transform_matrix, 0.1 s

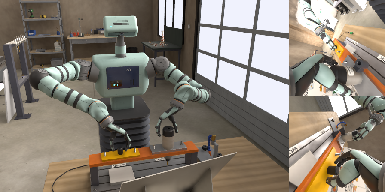R 497 -82 987, 42 -7 -91, 17 99 0, 42, tips 13 12 104, 18 67 106, 3 66 105. L 496 138 1039, 34 3 -94, -9 100 0, 72, tips 13 3 105, 18 -82 105, 3 -82 105. Base. Camera 1408 -175 1561, -92 21 -34, 22 97 -1
right matrix: -0.894 0.167 0.416 0.497 0.149 0.986 -0.075 -0.082 -0.422 -0.005 -0.906 0.987; gripper: 0.042; thumb: 0.013 0.012 0.104; index: 0.018 0.067 0.106; middle: 0.003 0.066 0.105
left matrix: -0.938 -0.089 0.336 0.496 -0.082 0.996 0.033 0.138 -0.338 0.004 -0.941 1.039; gripper: 0.072; thumb: 0.013 0.003 0.105; index: 0.018 -0.082 0.105; middle: 0.003 -0.082 0.105
base: 0.000 0.000 0.000

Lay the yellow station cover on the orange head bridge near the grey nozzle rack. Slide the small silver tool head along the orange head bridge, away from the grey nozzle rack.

right matrix: -0.893 0.167 0.417 0.499 0.150 0.986 -0.074 -0.082 -0.424 -0.004 -0.906 0.983; index: 0.018 0.066 0.106; middle: 0.003 0.067 0.105
left matrix: -0.937 -0.090 0.337 0.497 -0.083 0.996 0.034 0.138 -0.339 0.004 -0.941 1.036; index: 0.018 -0.081 0.105; middle: 0.003 -0.081 0.106
